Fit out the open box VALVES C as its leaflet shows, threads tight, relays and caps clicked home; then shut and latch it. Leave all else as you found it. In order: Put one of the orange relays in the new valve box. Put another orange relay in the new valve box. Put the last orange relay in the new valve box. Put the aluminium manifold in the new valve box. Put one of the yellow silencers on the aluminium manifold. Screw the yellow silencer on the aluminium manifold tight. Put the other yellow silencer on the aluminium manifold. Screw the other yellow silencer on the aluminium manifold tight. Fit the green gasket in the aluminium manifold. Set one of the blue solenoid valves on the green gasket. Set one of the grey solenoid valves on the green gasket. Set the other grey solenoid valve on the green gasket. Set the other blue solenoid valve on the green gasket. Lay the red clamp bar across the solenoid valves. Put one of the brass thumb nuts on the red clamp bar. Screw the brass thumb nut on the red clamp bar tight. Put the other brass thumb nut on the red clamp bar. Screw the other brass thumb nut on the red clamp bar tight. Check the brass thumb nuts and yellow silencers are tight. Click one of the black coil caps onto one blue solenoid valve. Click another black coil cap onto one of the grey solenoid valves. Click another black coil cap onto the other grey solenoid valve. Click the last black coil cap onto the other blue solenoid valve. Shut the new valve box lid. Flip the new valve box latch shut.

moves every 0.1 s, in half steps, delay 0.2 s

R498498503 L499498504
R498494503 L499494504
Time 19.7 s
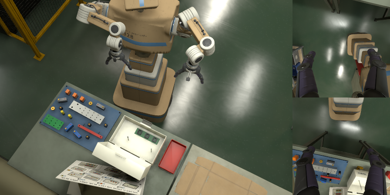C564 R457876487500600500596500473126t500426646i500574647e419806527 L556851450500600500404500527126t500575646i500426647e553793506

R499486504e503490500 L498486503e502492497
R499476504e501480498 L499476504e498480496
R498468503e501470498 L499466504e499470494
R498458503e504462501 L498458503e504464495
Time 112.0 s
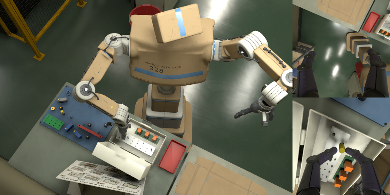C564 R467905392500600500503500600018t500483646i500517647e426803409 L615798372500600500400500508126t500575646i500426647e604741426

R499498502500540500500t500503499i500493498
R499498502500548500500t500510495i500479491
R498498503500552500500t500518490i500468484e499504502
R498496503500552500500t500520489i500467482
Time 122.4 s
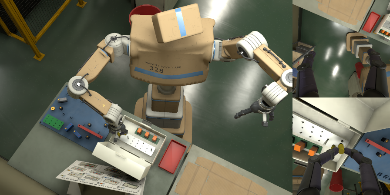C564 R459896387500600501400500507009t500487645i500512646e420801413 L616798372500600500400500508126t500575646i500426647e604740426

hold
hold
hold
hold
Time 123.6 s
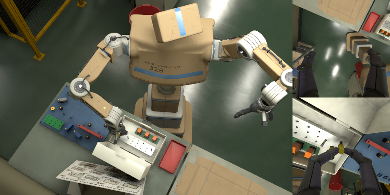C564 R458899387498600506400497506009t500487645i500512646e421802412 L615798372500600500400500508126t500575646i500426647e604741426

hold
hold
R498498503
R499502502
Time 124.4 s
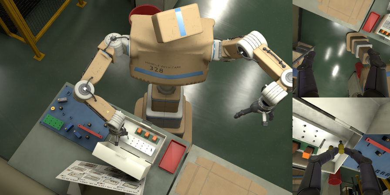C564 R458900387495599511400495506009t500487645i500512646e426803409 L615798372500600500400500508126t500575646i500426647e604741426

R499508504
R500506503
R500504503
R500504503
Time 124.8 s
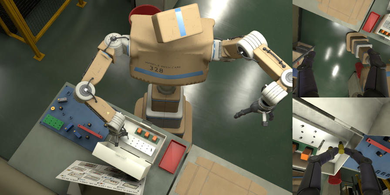C564 R458902387495599512400495506009t500487645i500512646e426805409 L615798372500600500400500508126t500575646i500426647e604740426

R500504503
R500504503
R500498503i500462476
hold
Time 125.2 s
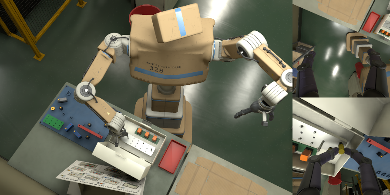C564 R458903387495599512400495506009t500488645i500513646e427806409 L615798372500600500400500508126t500575646i500426647e604740426

R499498502
hold
hold
hold
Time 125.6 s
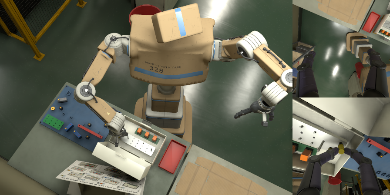C564 R458903387495599512400495506009t500487645i500513646e427806409 L615798372500600500400500508126t500575646i500426647e604741426

hold
R499500504
R499504504
R500506503
R500498503
hold
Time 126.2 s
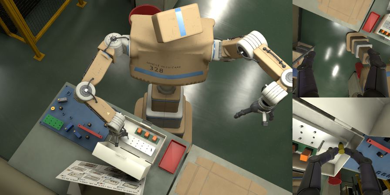C564 R458903387496599512400495506009t500488645i500513646e427806409 L615798372500600500400500508126t500575646i500426647e604740426

hold
hold
hold
hold
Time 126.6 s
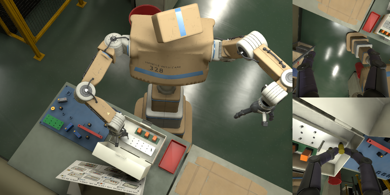C564 R458903387495599512400495506009t500488645i500513646e427806409 L615798372500600500400500508126t500575646i500426647e604741426

R498492503
R498486503
R500488503
hold
hold
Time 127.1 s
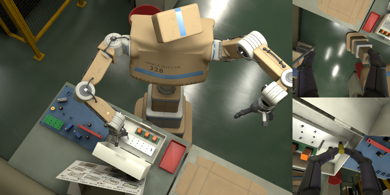C564 R458902387496599512400495506009t500487645i500513646e426805409 L615798372500600500400500508126t500575646i500426647e604741426

hold
R499498502499500502500
hold
R502500501499500502500
R502502501
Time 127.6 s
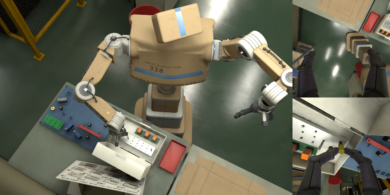C564 R458902387495599512400494506009t500487645i500513646e426805409 L615798372500600500400500508126t500575646i500426647e604740426

R500504503
R499504504
R499504502
R499504502
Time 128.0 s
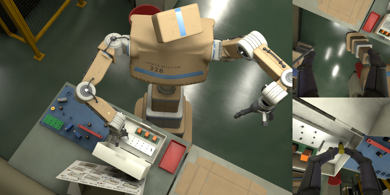C564 R458903387494599512400494506009t500487645i500513646e427805409 L615798372500600500400500508126t500575646i500426647e604740426

R500504503
R500498503i500462475
hold
hold
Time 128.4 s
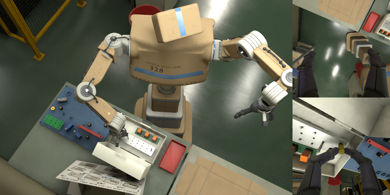C564 R458903387494599511400494506009t500488645i500513646e427806408 L615798372500600500400500508126t500575646i500426647e604740426

hold
hold
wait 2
R499500504
R499502504
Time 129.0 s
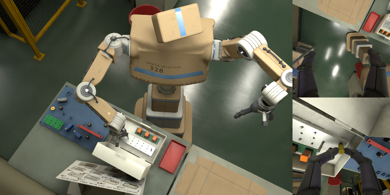C564 R458903387494599511400494506009t500488645i500513646e427806408 L615798372500600500400500508126t500575646i500426647e604741426

R500504503i500461474
R500506503
R499498504
hold
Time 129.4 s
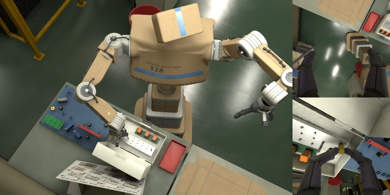C564 R458903387494599511400494506009t500488645i500513646e427806408 L615798372500600500400500508126t500575646i500426647e604740426

hold
hold
hold
hold
hold
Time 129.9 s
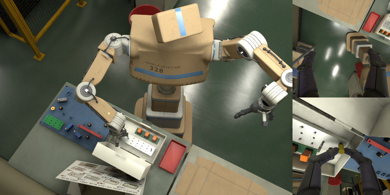C564 R458903387494599511400494506009t500487645i500512646e427806409 L615798372500600500400500508126t500575646i500426647e604741426

hold
R499500502
R499502504
R499502504
hold
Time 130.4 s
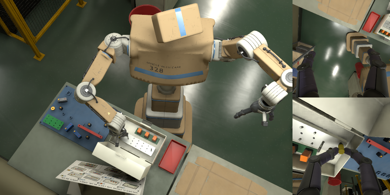C564 R458903387494599511400494506009t500487645i500512646e427806409 L615798372500600500400500508126t500575646i500426647e604741426

R500500503
R498498503
R498498503
R500496503
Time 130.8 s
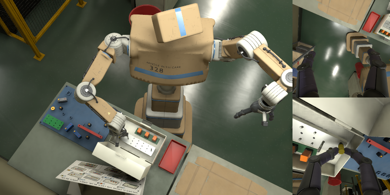C564 R458903387494599511400494506009t500487645i500512646e427806408 L615798372500600500400500508126t500575646i500426647e604741426

R501494506
R501496506
R500500503
R500502503
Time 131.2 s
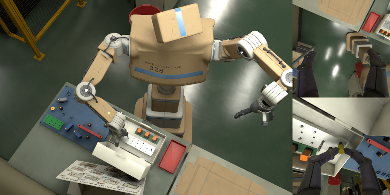C564 R458903388494599511400494506009t500487645i500512646e427805409 L615798372500600500400500508126t500575646i500426647e604741426

R500502503
hold
R498502503
R499502502
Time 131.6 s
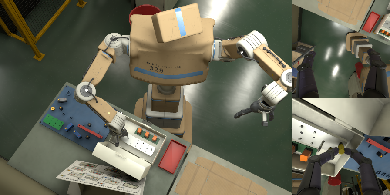C564 R458903387494599511400494506009t500487645i500512646e427806409 L615798372500600500400500508126t500575646i500426647e604740426

R503500500
hold
R500498503
R499496502
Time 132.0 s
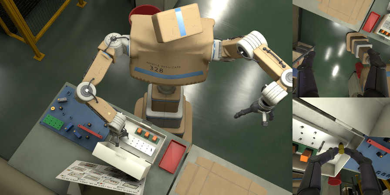C564 R458903387494599512400494506009t500487645i500512646e427806408 L615798372500600500400500508126t500575646i500426647e604741426

hold
R497496500
R496494502
R496496502
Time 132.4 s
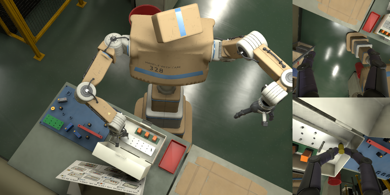C564 R458903387494599512400494506009t500487645i500512646e428806408 L615798372500600500400500508126t500575646i500426647e604741426

R499500502
R500504503
hold
R499502504
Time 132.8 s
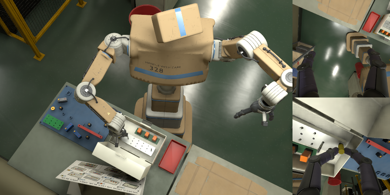C564 R458903387494599511400494506009t500487645i500512646e427805408 L615798372500600500400500508126t500575646i500426647e604740426

R499502504
R499500504
R499500504
R499502504
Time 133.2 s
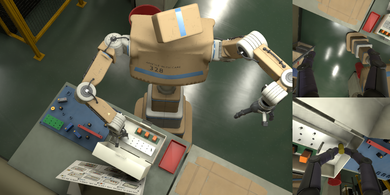C564 R458904387494599511400494506009t500487645i500512646e427806408 L615798372500600500400500508126t500575646i500426647e604741426

hold
R499502502
R499504502
hold
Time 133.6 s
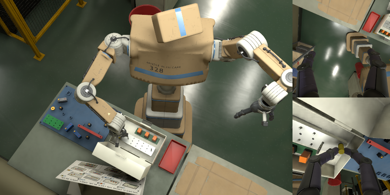C564 R458904387494599511400494506009t500487645i500512646e427806408 L615798372500600500400500508126t500575646i500426647e604740426

R499502502
R498504503
R498502503498500499500
hold
R499502504498500499500
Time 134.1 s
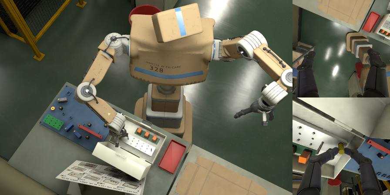C564 R458905387495599511400494506009t500487645i500512646e427807408 L615798372500600500400500508126t500575646i500426647e604741426

R499498502500500500500
hold
hold
hold
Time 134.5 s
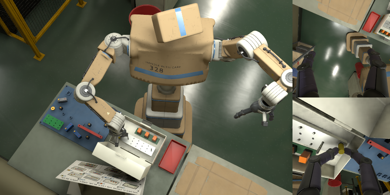C564 R458905387495599510400495506009t500487645i500512646e426807409 L615798372500600500400500508126t500575646i500426647e604741426

hold
R498498503500544500500
R498500503500590500500t500527485i500459471
R498500503500604500500
R496500505500604500500
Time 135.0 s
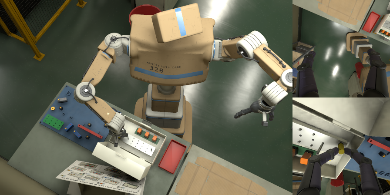C564 R458905387497599511402494520009t500487645i500512646e426807409 L615798372500600500400500508126t500575646i500426647e604741426

R496500505500604500500
R496500505500606500500
R497500508500608500500
R497500508500606500500
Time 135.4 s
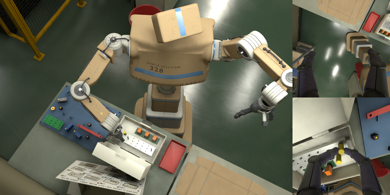C564 R458905387505599510445495583008t500487645i500512646e419812413 L615798372500600500400500508126t500575646i500426647e604741426

R498498506501606498500
R500500507501604498500e482510517
R500500507500606500500
R501498508502606501500
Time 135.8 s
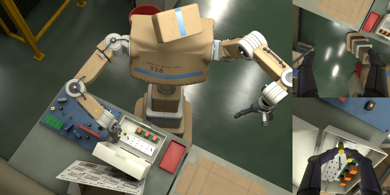C564 R458905387511599503523495597009t500487645i500512646e413816419 L615798372500600500400500508126t500575646i500426647e604741426

R502498507501604498500
R501500506501606498500e499502502
R504500505500604500500
R504500505500606500500e515488484
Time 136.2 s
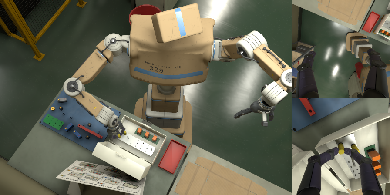C564 R458905387510599494586495551009t500487645i500512646e411818422 L615798372500600500400500508126t500575646i500426647e604740426

R505498504501606498500e520478477
R505498504501604498500e526484475
R505500504500604500500e530484473
R504500501500604500500e534478471
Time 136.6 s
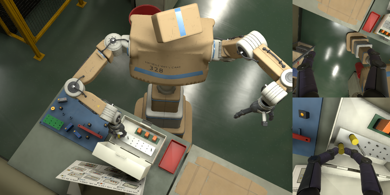C564 R458905388503599489596494473008t500487645i500512646e413815419 L615798372500600500400500508126t500575646i500426647e604741426

R504498501500606500500e537476471
R504498501500608500500
R503500500500604500500e534490478
R503500500500596500500t500521490i500467480
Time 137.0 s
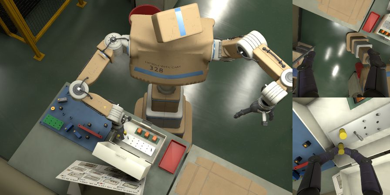C564 R458905388494599490547495412008t500487645i500512646e420811413 L615798372500600500400500508126t500575646i500426647e604740426

R503498500500562500500t500507497i500487495
Rt500499500i500501500
R502498501500490497500t500497500i500503500
R500494503501472496500t500496500i500505500e493488502
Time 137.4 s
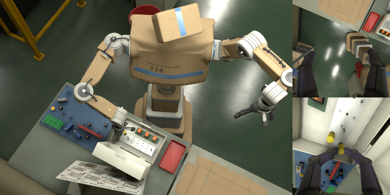C564 R458905387489599497484495401009t500487645i500512646e424810410 L615798372500600500400500508126t500575646i500426647e604741426

R500492503501464496500t500494500i500506500
R500492503501462496500t500494500
R499492502504462495500t500497501
R498492503504464495500
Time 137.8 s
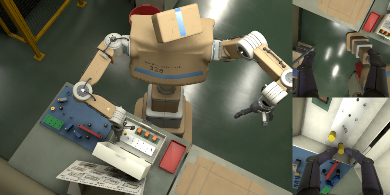C564 R458904387492600496499496400019t500482645i500517646e423809411 L615798372500600500400500508126t500575646i500426647e604741426

R498494503504466495500
R499496502502466497500
R499496502502464497500
R499496502505464496500
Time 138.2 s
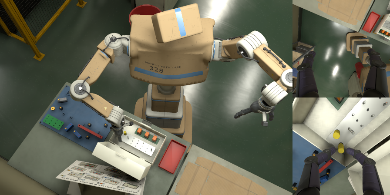C564 R458903387496600497526498403025t500479646i500520646e420807412 L615798372500600500400500508126t500575646i500426647e604741426

R499496502505464496500
R500496503502460497500
R500496503501436498500e506486495
R500498503500406500500
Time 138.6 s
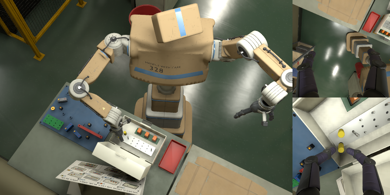C564 R458903387499600499552500414025t500479646i500520646e419807413 L615798372500600500400500508126t500575646i500426647e604741426

R500498503500394500500
R500496503500392500500
R499496502500394500500e513480492
R500498503500392500500
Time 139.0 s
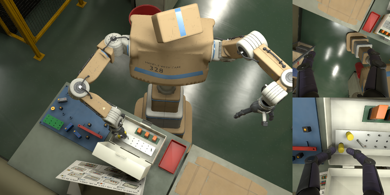C564 R458903387500600500592500462025t500479646i500520646e420804412 L615798372500600500400500508126t500575646i500426647e604741426

R500498503500392500500
R500498503500390500500e505498496
R500496503500392500500
R500498503500392500500e498508499
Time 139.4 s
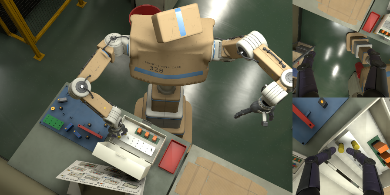C564 R458903387500600500591500541025t500479646i500520646e422800411 L615798372500600500400500508126t500575646i500426647e604741426

R500498503498394499500
R499498502498390499500
R499496502499392502500e505498496
R500496503499392502500
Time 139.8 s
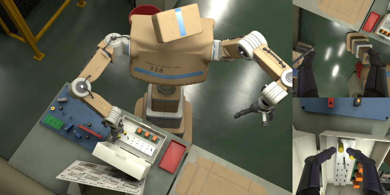C564 R458903387500600500532499595025t500479646i500520646e422801412 L615798372500600500400500508126t500575646i500426647e604741426

R500498503500392500500e501504498
R499498502500392500500
R498498503500392500500e500506500
R500498503500390500500t500506500i500496501
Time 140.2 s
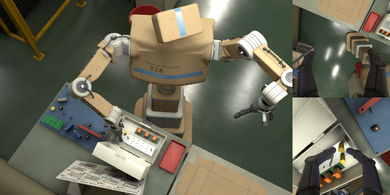C564 R458903387500600500453500588025t500479646i500520646e422800411 L615798372500600500400500508126t500575646i500426647e604741426

R500504503500390500500e502504497
R500506503498400499500t500506500e500512500
R500504503498438499500t500506500i500494500
Rt500506500i500494500
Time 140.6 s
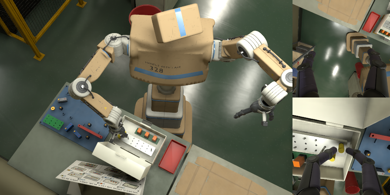C564 R458903387500600500403500524019t500483646i500518647e422800411 L615798372500600500400500508126t500575646i500426647e604741426

Rt500500499i500494500
Rt500511495i500483493
R498500503500508500500t500521489i500471483
R500500503500546500500t500522489i500470482
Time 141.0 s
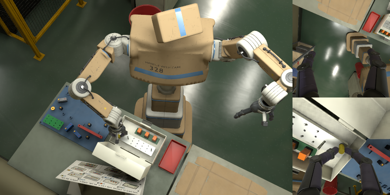C564 R458904387500600499400500497013t500486647i500515648e422801411 L615798372500600500400500508126t500575646i500426647e604741426

R500498503500586500500t500522489i500471484
R500496503500604500500t500522489i500470483
R500496503500606500500t500524488i500468481
R500498503500610500500
